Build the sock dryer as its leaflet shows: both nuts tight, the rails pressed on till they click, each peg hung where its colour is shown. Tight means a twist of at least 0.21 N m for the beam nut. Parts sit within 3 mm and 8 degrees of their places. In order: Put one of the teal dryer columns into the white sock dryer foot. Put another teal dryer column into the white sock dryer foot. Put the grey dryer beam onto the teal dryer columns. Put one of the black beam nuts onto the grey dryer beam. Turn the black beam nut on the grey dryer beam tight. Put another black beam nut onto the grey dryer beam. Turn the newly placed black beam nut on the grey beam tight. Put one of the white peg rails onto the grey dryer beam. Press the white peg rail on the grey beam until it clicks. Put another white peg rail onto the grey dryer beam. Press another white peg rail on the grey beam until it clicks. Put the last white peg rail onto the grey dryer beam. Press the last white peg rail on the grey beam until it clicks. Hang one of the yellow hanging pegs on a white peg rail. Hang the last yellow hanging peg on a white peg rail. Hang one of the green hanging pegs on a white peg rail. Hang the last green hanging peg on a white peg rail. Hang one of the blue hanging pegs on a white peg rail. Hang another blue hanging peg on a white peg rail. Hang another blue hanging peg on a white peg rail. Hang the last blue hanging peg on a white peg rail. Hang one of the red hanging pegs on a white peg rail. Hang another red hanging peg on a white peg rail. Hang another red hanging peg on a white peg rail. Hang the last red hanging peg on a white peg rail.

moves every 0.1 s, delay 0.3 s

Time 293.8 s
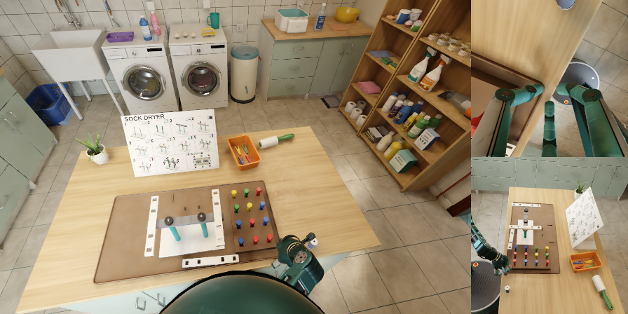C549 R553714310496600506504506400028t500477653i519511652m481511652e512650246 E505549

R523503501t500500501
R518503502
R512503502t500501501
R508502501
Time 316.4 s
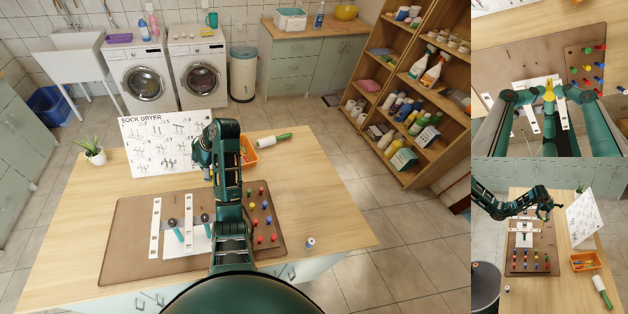C549 R478646358500600501584501446016t500484651i514508651m486508651e497631296 E505549

R478518479499498500500
R489516491
R497510498
hold
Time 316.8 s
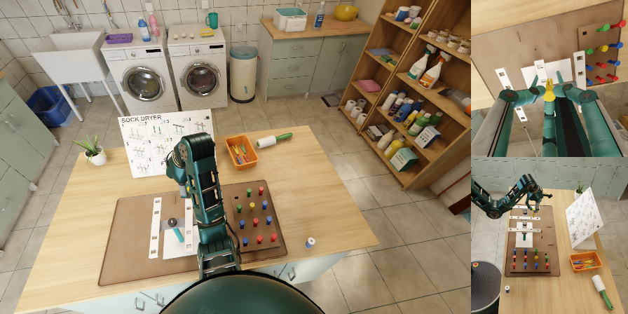C549 R464648342501600501584500446016t500484651i514508651m486508651e492637286 E505549

hold
hold
R499501501501500502500
R500502501501500503500
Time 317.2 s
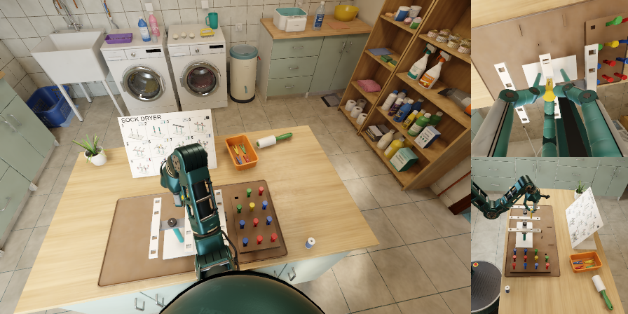C549 R463652340500600500585500447016t500484651i514508651m486508651e491638284 E505549

R501503501
R500504501
R499507500
R499508500
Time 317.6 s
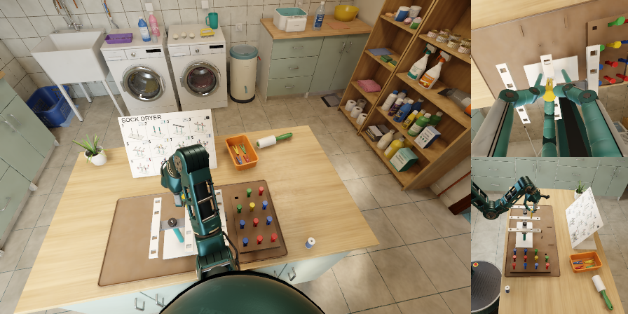C549 R463652341498600501585502447016t500484651i514508651m486508651e492639284 E505549

R500506500
R500502500
hold
Rt500519489i477485484
